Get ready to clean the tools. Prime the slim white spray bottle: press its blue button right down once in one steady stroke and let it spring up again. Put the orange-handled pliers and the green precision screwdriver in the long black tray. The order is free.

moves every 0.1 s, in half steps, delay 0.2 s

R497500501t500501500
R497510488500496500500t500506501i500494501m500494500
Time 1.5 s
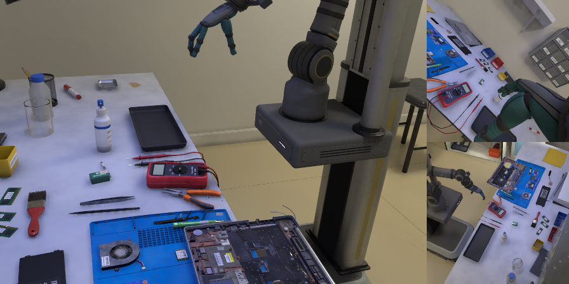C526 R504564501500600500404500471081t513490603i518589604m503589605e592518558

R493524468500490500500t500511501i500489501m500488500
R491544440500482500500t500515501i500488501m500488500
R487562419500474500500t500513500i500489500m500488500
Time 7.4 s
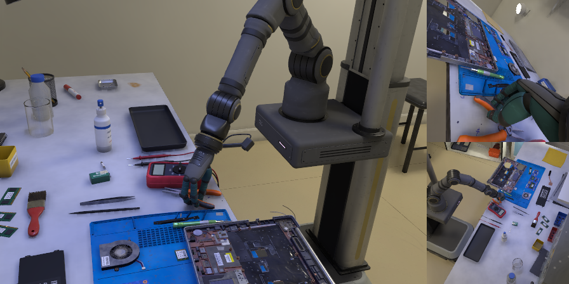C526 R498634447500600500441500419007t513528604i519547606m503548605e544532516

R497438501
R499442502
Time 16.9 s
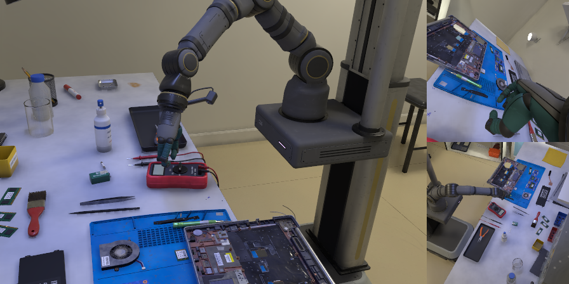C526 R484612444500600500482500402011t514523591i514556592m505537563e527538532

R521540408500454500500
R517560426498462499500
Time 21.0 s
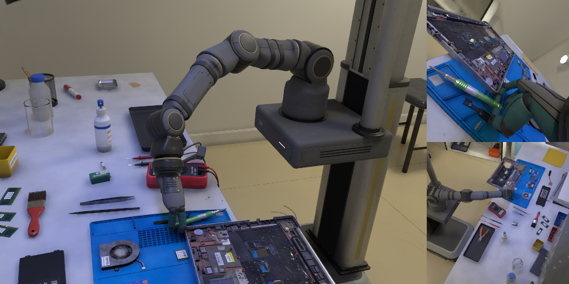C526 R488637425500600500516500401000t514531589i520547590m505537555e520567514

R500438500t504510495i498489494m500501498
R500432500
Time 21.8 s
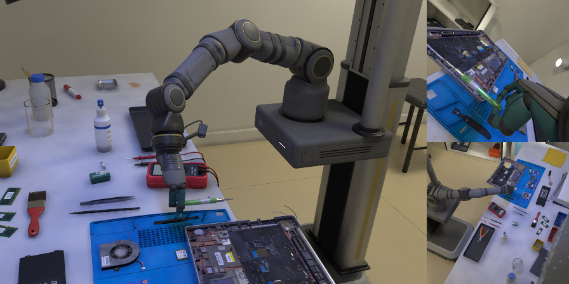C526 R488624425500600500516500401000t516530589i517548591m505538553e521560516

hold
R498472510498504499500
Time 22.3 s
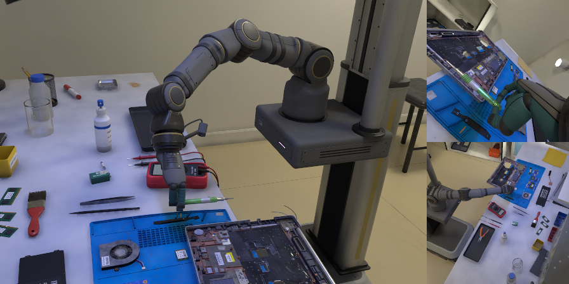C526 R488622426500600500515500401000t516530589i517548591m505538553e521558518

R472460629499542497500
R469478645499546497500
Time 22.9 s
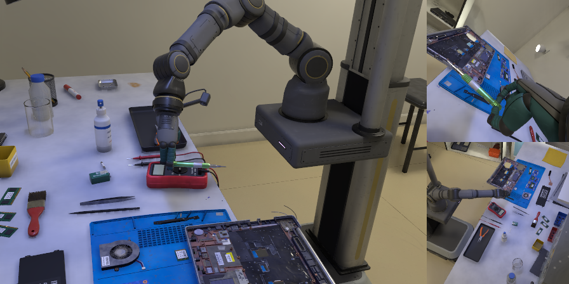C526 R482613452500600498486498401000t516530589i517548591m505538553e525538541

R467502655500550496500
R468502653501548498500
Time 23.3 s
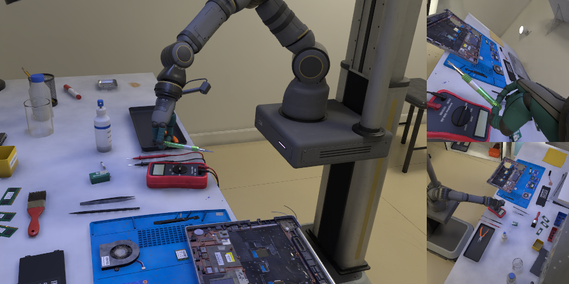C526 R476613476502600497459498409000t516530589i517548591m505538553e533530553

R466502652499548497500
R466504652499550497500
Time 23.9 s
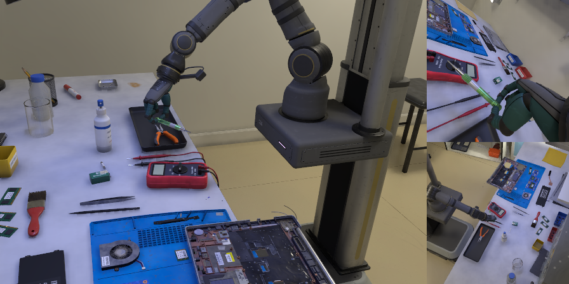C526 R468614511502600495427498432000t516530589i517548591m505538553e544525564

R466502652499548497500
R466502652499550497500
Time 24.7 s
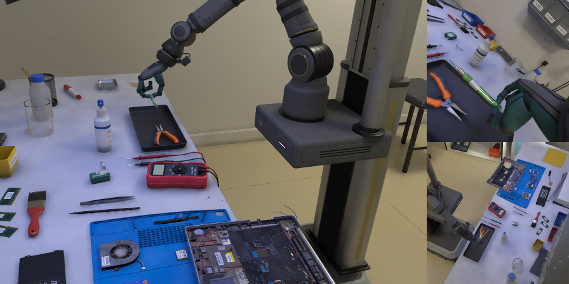C526 R457616559501600493402500478000t516530590i516547591m505538553e546527572

R490592549
R494584526
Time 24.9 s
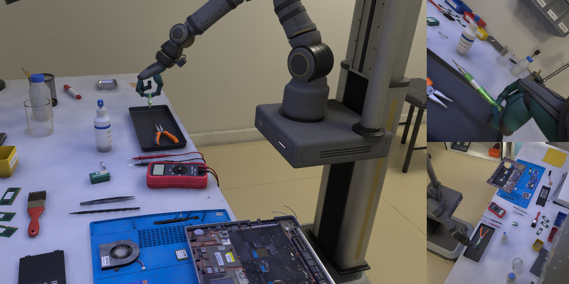C526 R455621568501600493401500486000t516529590i516547591m505538553e543530576

R498566510
R499548502
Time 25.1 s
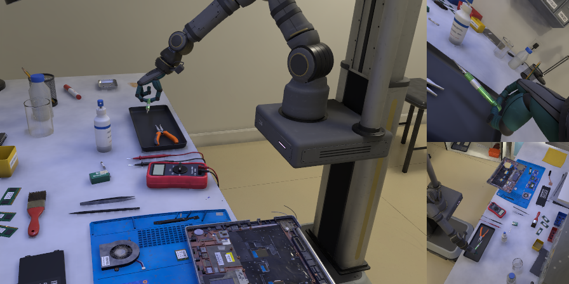C526 R454629572501600493401500487000t516529590i516547591m505538553e540535580

R500528500i502490493
R501514498
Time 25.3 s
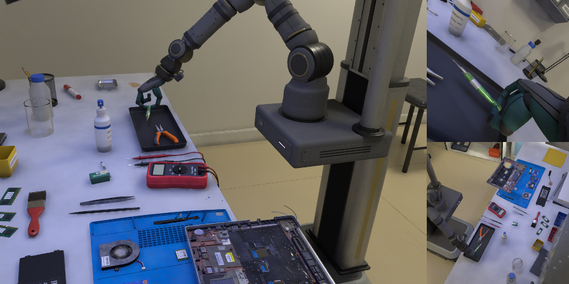C526 R454634572501600493401500488000t516529590i516547591m505538553e538537581

hold
hold
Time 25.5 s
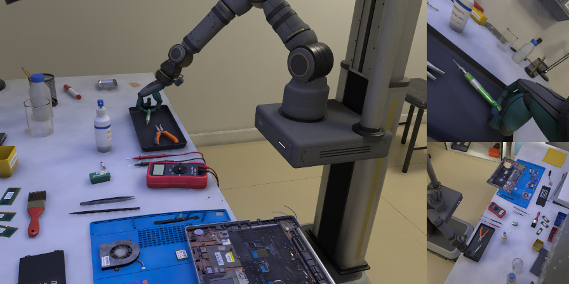C526 R454637572501600493401500488000t516529590i516547590m505538553e538538582

R500500500
hold
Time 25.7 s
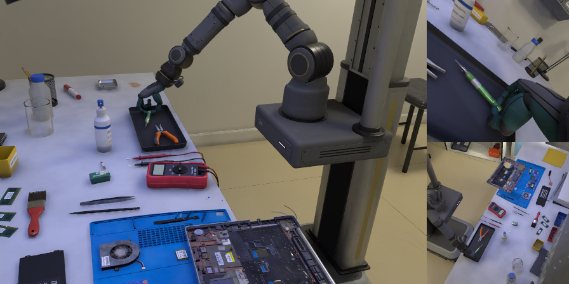C526 R454637572501600493401500488000t517529590i516547590m505538553e538538582

Rt501506497i501495497
Rt499500500i500499500
Rt500499500i500501500
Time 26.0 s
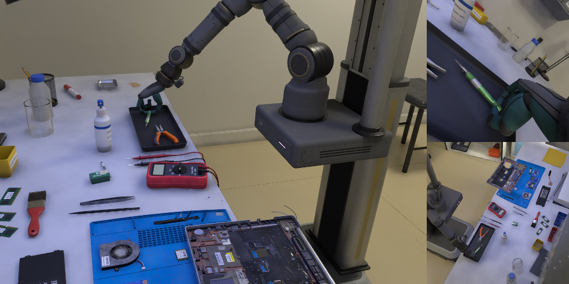C526 R454637572501600493401500488001t517529590i516547590m505538553e538538582

Rt500498500i500501500
Rt500498500i500502500
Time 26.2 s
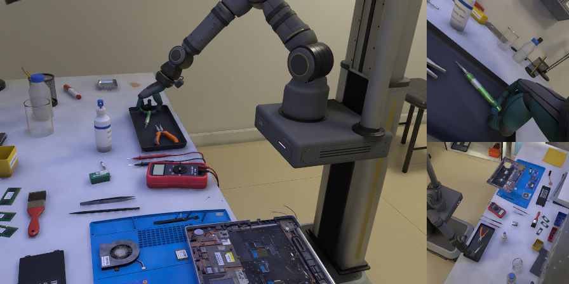C526 R454637572501600493401500488002t516528591i515548591m505538553e538538582

Rt500497500i500502499
Rt499494501i499507500m500499504
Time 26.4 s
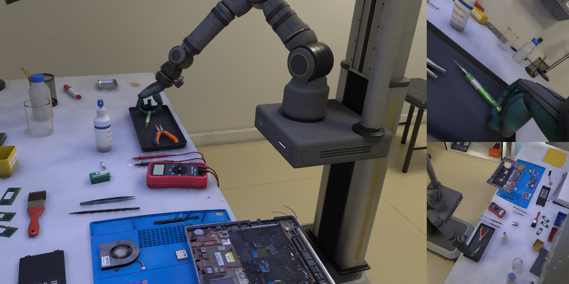C526 R454637572501600493401500488004t516527591i515549591m505538553e538538582

Rt499496500m500500505
Rt498497500i499505501m500500505
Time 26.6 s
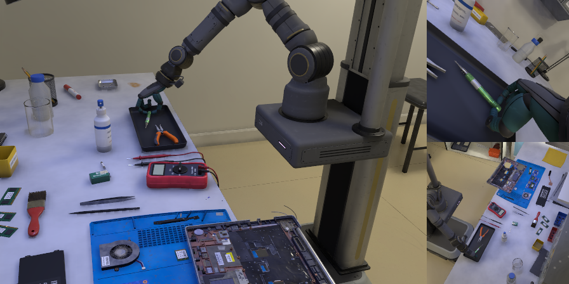C526 R454637572501600493401500488007t516525591i515551590m505538553e538538582

Rm500500505
Rt499500500m500500504
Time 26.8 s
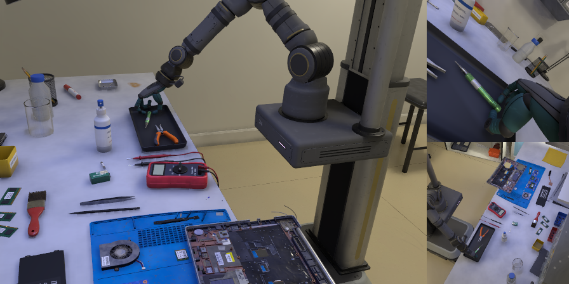C526 R454637572501600493401500488012t515522591i515556591m505537557e538538582

Rm500499504
hold
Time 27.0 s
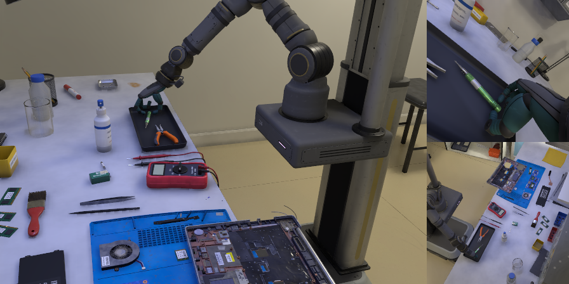C526 R454637572501600493401500488012t514522591i514556591m505537560e538538582

hold
R500494500
R500482500
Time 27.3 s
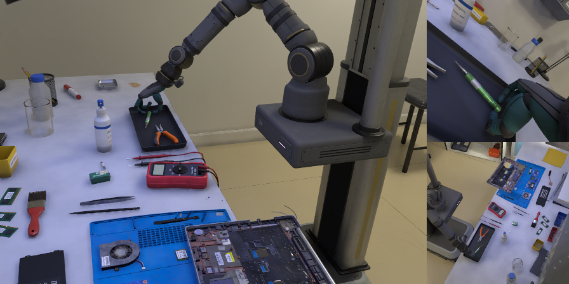C526 R454637572501600493401500488011t514522591i514556591m505536562e538538582

R500466500
R498452499
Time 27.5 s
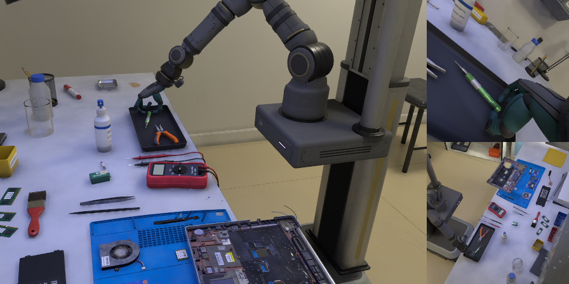C526 R454636572501600493401500488011t514522591i514556591m505536562e538538582

R498444499
R498442499
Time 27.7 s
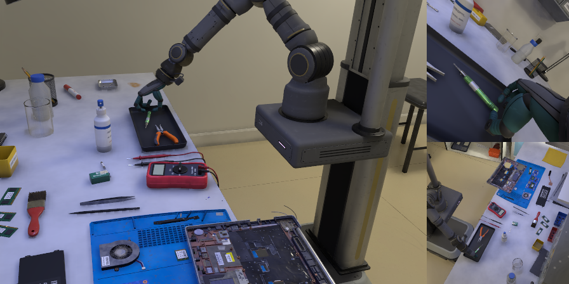C526 R454633572501600493401500488011t514522591i514556591m505536562e539536581

R500450500
hold
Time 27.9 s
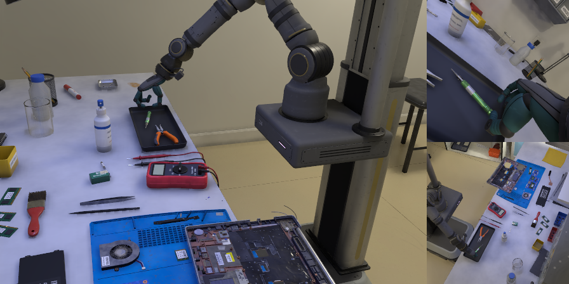C526 R454628572501600493401500488011t514522591i514556591m505536562e541533579

hold
hold
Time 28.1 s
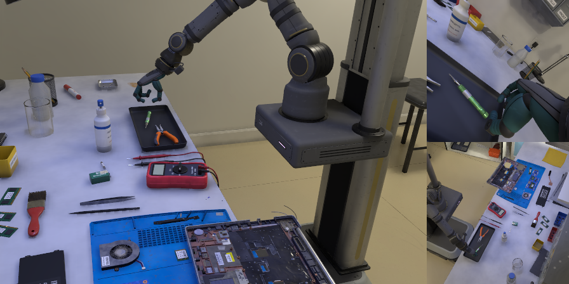C526 R454625572501600493401500487011t514522591i514556591m505536562e542532578

hold
hold
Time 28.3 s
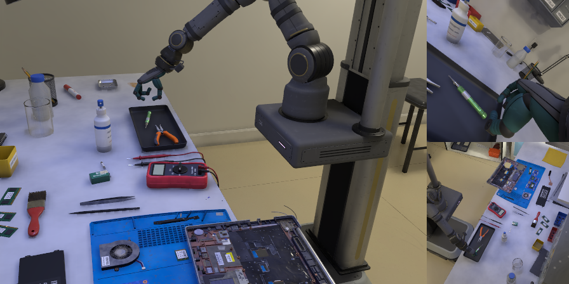C526 R454624572501600493401500488011t514522591i514556591m505536562e542532578

Rt511506502i499508504m500500505
Rt530520500i500529507m499508526
Rt539535490i502547501m498544543
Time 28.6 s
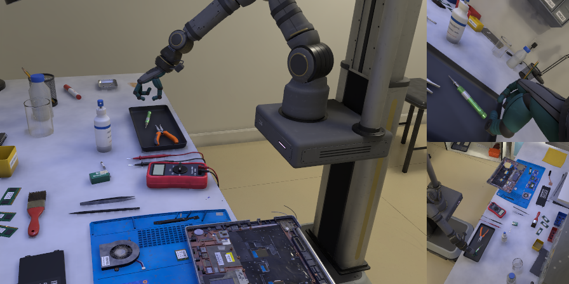C526 R454624572501600493401500488011t516523591i514558592m505536563e542532578

Rt531547478i508553488m498581526
Rt508549470i507537483m500582501
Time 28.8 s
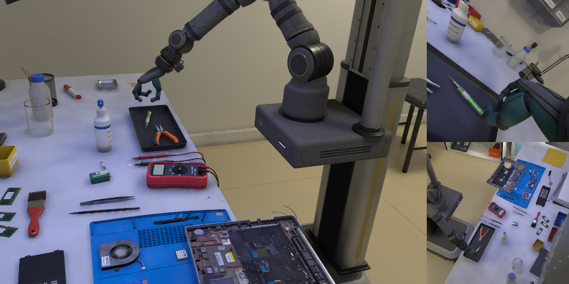C526 R454624572501600493401500488013t541537592i514582599m504543588e542532578

Rt493535477i506516490m500552484
Rt490519487i503505495
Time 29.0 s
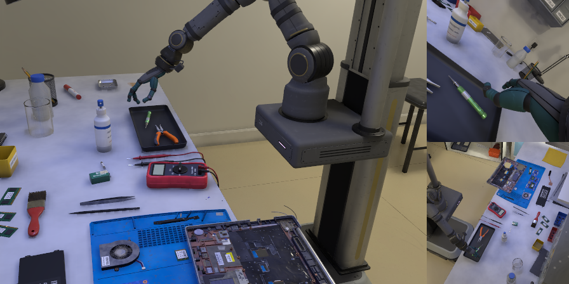C526 R454625572501600493401500488030t559568575i519614588m503606602e542532578

Rt493504499i499493507m500501498
Rt497489507i493469520m499465515
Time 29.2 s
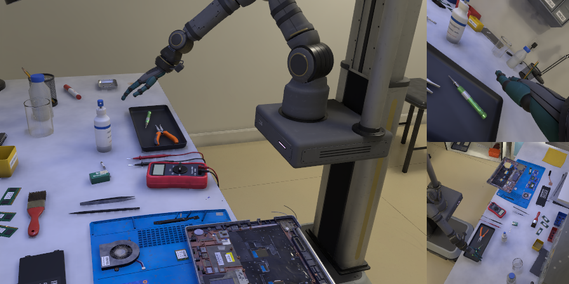C526 R454625572501600493401500488023t551585563i521618584m504624591e542532578

Rt491476511i492440523m500426502
Rt482465508i495432513m502420473
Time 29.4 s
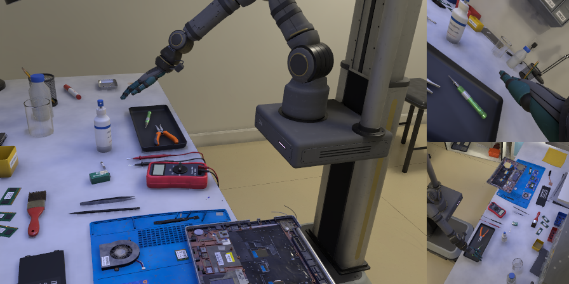C526 R454625572501600493401500488017t548584566i519610592m503616596e542532578

Rt474463498m502447461
Rt478472495i501477497
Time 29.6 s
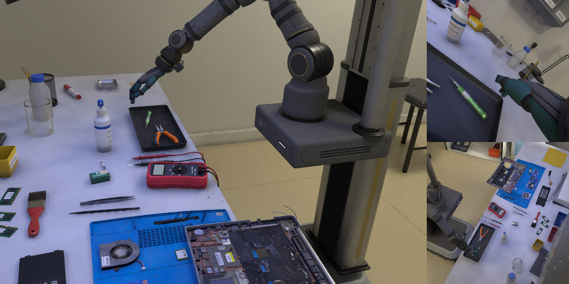C526 R454625572501600493401500488000t540566573i513567608m503555596e542532578

Rt487484495m500497490
Rt495494499m500499495
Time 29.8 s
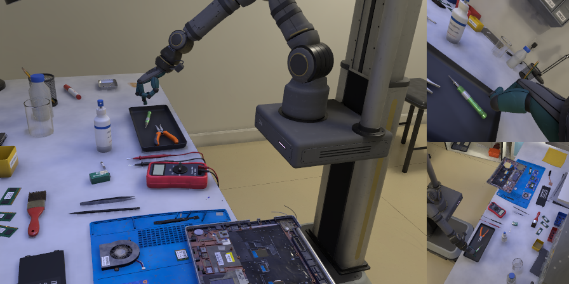C526 R454625572501600493401500488000t525545571i514544606m505537569e542532578

R498494499t497497499i501495499m500500496
R495474491501498503500t498498499
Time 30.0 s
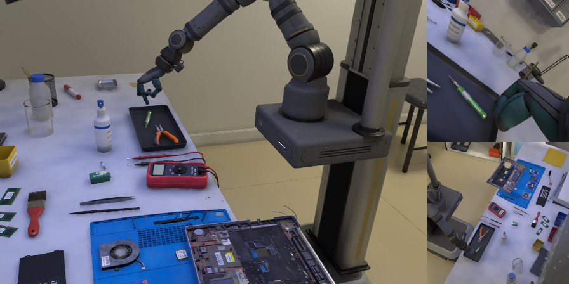C526 R454625572501600493401500488000t520539568i514543605m505537566e542532578

R492448479501498507500i500496499
R488420465501496512500i500499500
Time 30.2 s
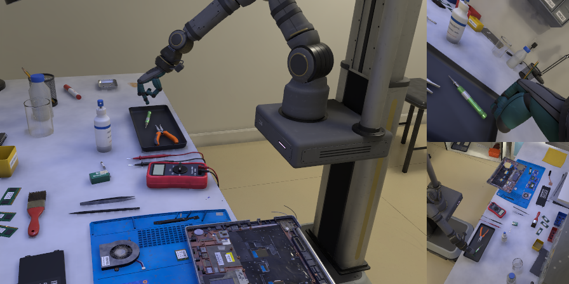C526 R454624572501600493401500487000t518538568i515541605m505537563e543531577

R486398456500496513500
R481384447499494515500
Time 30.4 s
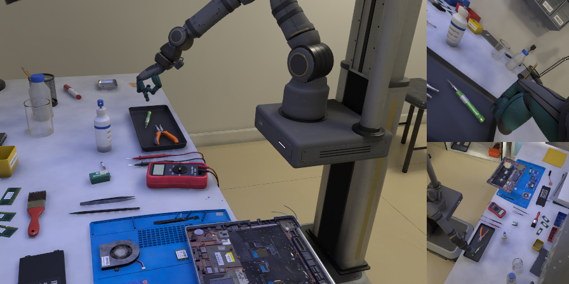C526 R453618570498600493401497487000t518537568i515539604m505537563e545529575

R480378440499494517500
R475386426500492518500
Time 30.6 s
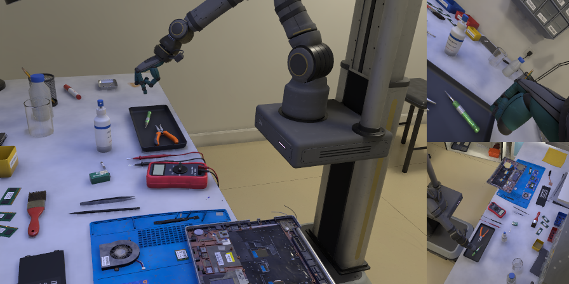C526 R452610566494600493401493485000t518537568i515540604m505537563e548526572

R469398410500492518500
R462418394500492518500
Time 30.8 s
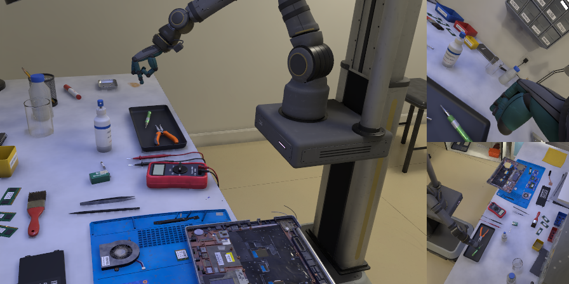C526 R450600561489599493402488484000t518537568i515540604m505537563e551523569

R458438383500494518500
R455462375500494518500
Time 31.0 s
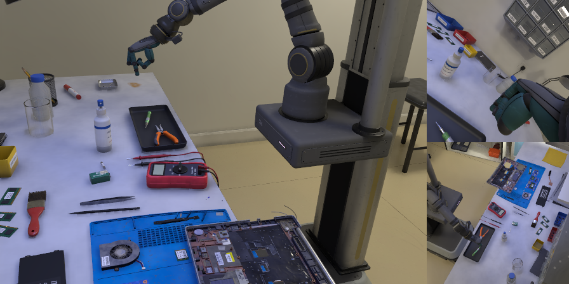C526 R447593553485599493403484481000t518537568i515540604m505537563e552521565

R453480370500494520500
R452494367500494520500
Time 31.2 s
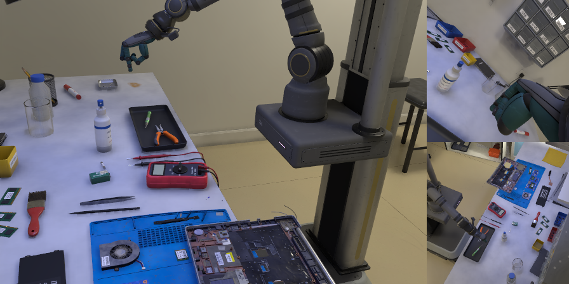C526 R444589544480598493404479480000t518537568i515540605m505537563e550521561

R453504370500494518500
R457512380499494515500
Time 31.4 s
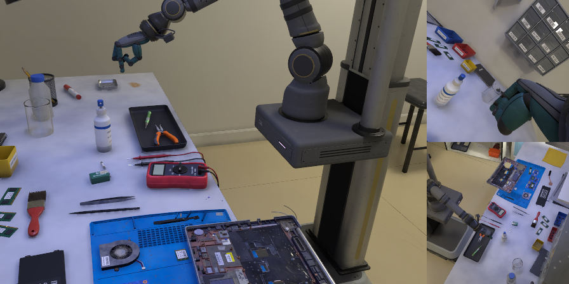C526 R440588533475597493406474478000t518537568i515540605m505537563e548521557

R462518394499496511500
R470522417
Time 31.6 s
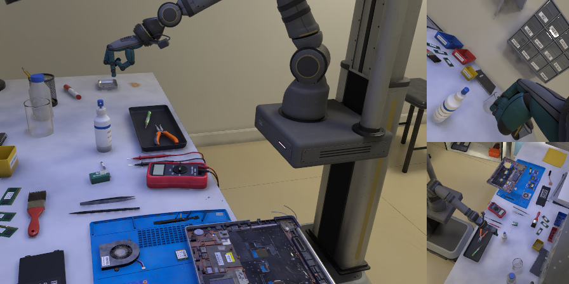C526 R435589521471595492408470477000t518537568i515540605m505537563e544522551

R478522439
R487518463
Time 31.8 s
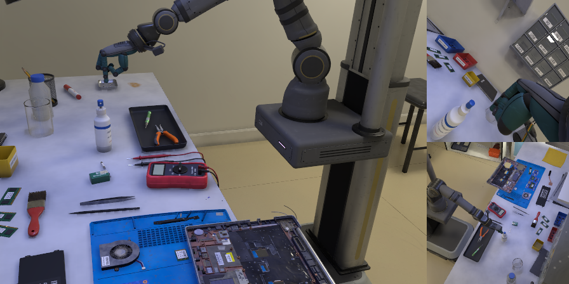C526 R434590516470595492408468476000t518537568i515540605m505537563e541524546

R492512481
R495506491
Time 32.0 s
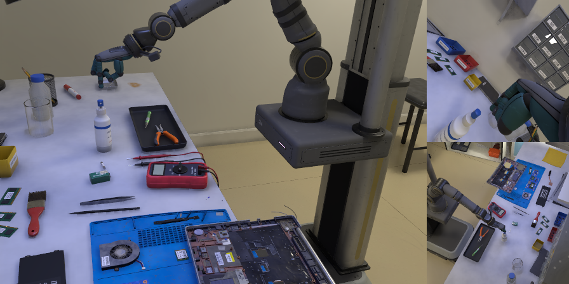C526 R432592512469595492408468476000t518537568i515540605m505537563e540525543

hold
hold
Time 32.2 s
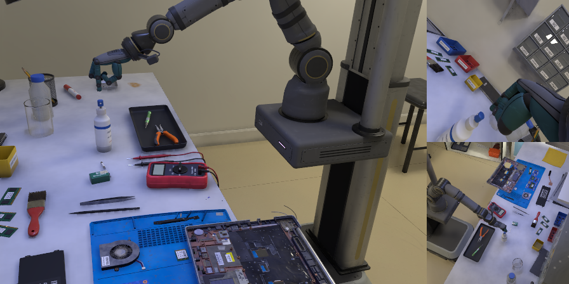C526 R432593511469595492408468476000t518537568i515540605m505537563e539526542

hold
R501510503
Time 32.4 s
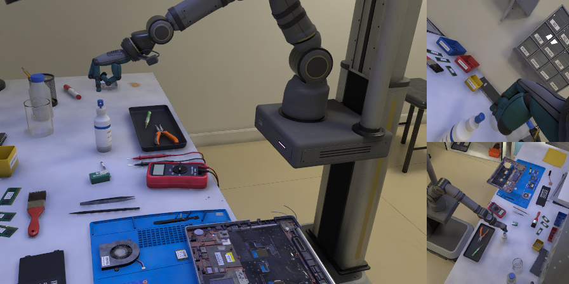C526 R432593510469595492408468476000t518537568i515540605m505537563e539526542

R501518503
R501528503
R502530501
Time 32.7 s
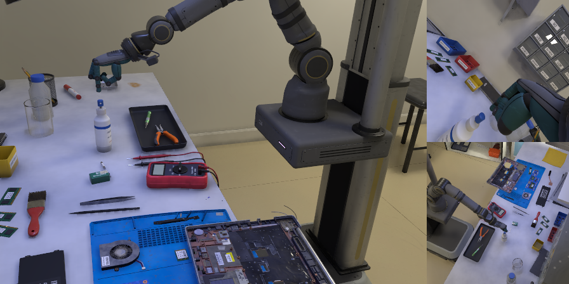C526 R432594511469595492408468476000t518537568i515540605m505537563e539526542

R500532500
R500532500
